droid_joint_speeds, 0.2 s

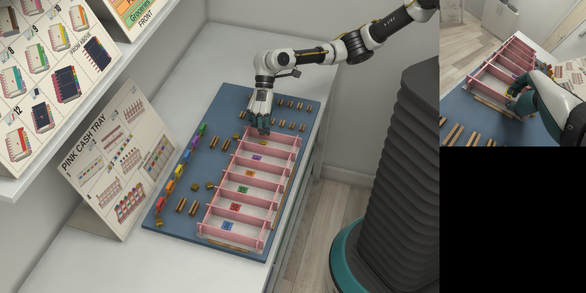R joints 14 33 88 68 -75 -44, 480 -324 74, 0 18 -98, 72 69 12, 13, tips 15 33 124, 24 60 125, 7 61 125, -10 41 63, -22 40 57. Torso joints 457. Base. Camera 1199 756 1261, -32 -64 -70, -88 47 -2

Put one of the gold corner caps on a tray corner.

[-0.01, 0.08, 0.14, 0.05, -0.05, 0.13, 0.87, 0.000, 0.000, 0.000, 0.000, 0.000, 0.000, 0.000, 0.000, 0.000, 0.000, 0.001, 0.007, 0.000, 0.000, 0.000, 0.000, 0.000, 0.000, 0.00]
